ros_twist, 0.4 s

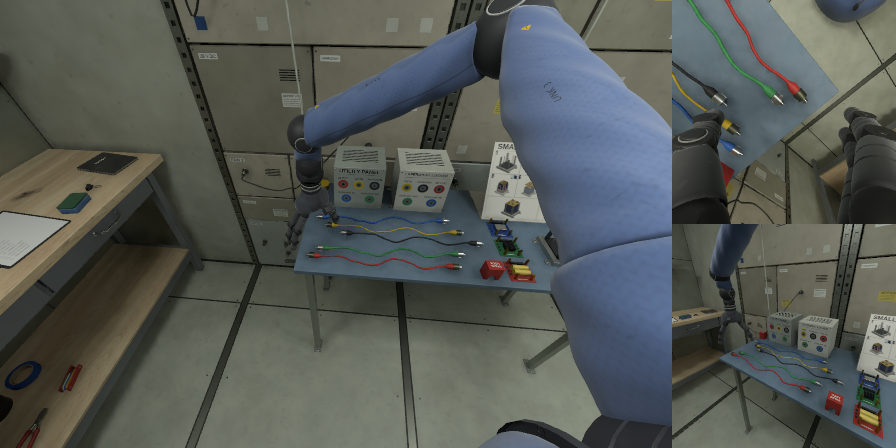R 786 -48 104, 2 0 -100, -46 89 0, 152, tips 0 -92 177, 15 90 178, -15 90 178. Base. Camera 136 -21 759, 71 -11 -70, -16 -99 0

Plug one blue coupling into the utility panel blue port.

twist: {linear: {x: 0.034, y: -0.012, z: 0.006}, angular: {x: 0.00, y: 0.00, z: 0.04}}
gripper: {position: 0.127}
thumb: {thumb_x: 0.000, thumb_y: 0.037, thumb_z: -0.001}
index: {index_x: 0.000, index_y: -0.040, index_z: -0.001}
middle: {middle_x: 0.000, middle_y: -0.040, middle_z: -0.001}
cmd_vel: {linear: {x: 0.000, y: 0.000}, angular: {z: 0.000}}
